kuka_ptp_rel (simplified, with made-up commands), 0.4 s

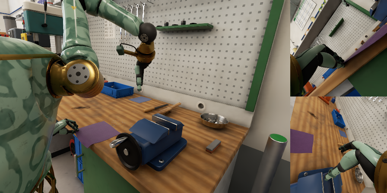R joints 154 -18 -78 132 -108 71 72, 276 -322 1132, 0 0 -100, 100 0 0, 81, tips 13 -10 103, 18 89 104, 3 90 105. L joints 68 11 33 99 -56 86 -41, 359 -41 888, 61 -55 -57, -43 38 -82, 0, tips 12 -32 106, 18 -42 105, 4 -45 107. Torso joints 746. Camera -299 -312 1254, 96 -6 -27, -4 -100 6

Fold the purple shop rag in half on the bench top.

R: PTP_REL {A1 -0.04, A2 0.02, A3 0.04, A4 -0.01, A5 0.06, A6 -0.02, A7 -0.01}
L: PTP_REL {A1 -9.17, A2 10.98, A3 16.81, A4 1.33, A5 -9.06, A6 -14.63, A7 -8.49}
